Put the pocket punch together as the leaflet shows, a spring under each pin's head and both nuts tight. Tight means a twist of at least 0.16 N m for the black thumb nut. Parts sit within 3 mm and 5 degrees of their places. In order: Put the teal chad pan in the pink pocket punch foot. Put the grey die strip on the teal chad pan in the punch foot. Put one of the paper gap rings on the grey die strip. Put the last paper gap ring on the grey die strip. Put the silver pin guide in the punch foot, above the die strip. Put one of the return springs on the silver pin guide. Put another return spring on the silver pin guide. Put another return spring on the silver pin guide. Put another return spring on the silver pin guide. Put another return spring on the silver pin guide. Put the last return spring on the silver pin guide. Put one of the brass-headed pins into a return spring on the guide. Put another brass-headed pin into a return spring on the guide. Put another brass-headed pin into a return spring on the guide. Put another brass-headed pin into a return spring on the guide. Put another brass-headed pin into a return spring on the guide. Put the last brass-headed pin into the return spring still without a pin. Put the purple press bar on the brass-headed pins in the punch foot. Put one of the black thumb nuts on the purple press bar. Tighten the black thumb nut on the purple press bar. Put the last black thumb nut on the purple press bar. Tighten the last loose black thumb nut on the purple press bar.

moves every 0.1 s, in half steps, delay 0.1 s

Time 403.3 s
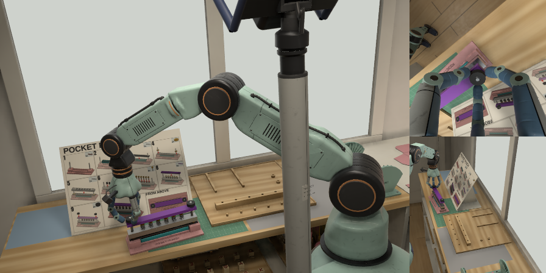C523 R431672505499600500431499572030t500477646i520511647m480512646e507574480

R500500500500398500500
R500500500501396498500
R500500500503398499500
R500500500502400501500
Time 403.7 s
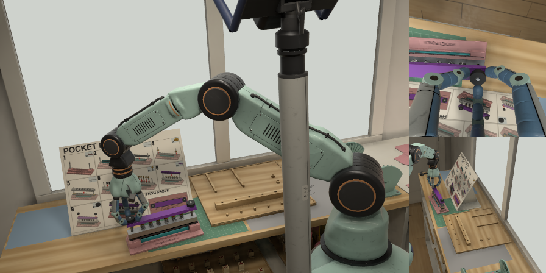C523 R431672505499600500400499502030t500477646i520511647m480512646e507574480

R500500500500398500500
R500500500500398500500
R500500500502398501500
R500500500502398501500
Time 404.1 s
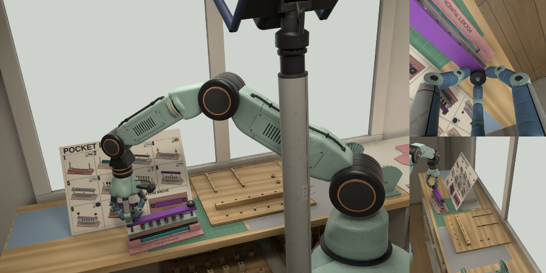C523 R431672505499600500428499431030t500477646i520511647m480512646e507574480

R500498500503398499500
R500500500503404499500
R500500500500442500500
hold
